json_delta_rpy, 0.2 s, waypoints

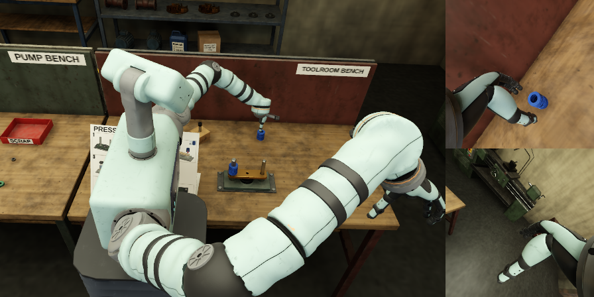R 507 -240 616, 0 0 -100, 100 0 0, 81, tips 13 -10 103, 18 89 104, 3 90 105. L 399 669 97, -1 -1 -100, -20 -98 1, 56, tips 13 -5 105, 18 -73 106, 3 -74 105. Base. Camera 176 -603 1083, 3 74 -67, 100 0 4

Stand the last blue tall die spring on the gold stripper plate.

{"right": {"position": {"x": 0.0, "y": -0.8, "z": -0.2}, "rotation": {"roll": 0.0, "pitch": 0.1, "yaw": -0.1}}, "left": {"position": {"x": 8.7, "y": 16.4, "z": -20.2}, "rotation": {"roll": 0.4, "pitch": -0.2, "yaw": -3.0}, "thumb": {"thumb_x": 0.2, "thumb_y": -0.2, "thumb_z": -0.1}, "index": {"index_x": 0.0, "index_y": 0.7, "index_z": 0.0}, "middle": {"middle_x": 0.0, "middle_y": 0.4, "middle_z": 0.0}}, "base": {"forward": 0.0, "left": 0.5, "turn_left": 0.0}}
